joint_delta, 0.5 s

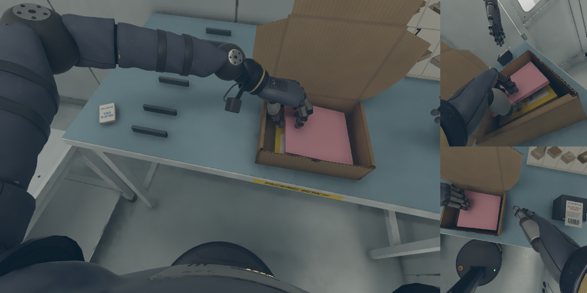R joints 5 77 24 120 100 -104 61, 360 -358 996, -35 51 -79, 81 -26 -53, 30, tips 56 104 75, 27 144 97, 4 153 102, -17 145 98, -40 122 85. L joints 92 18 -109 90 -35 25 117, 476 -131 863, -3 -36 -93, 7 93 -36, 26, tips 15 -22 125, 21 -62 125, 4 -65 126, -12 -59 121, -28 -57 110. Torso joints 602. Base. Head 7 58. Camera 118 7 1299, 52 6 -85, 12 -99 0

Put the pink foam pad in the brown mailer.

R501501499501501501501499t499499500i500500500m500500501r500499501l500499500 L618447413502495516601527t500510499i500482500m500485499r500478500l500476500 B500500500
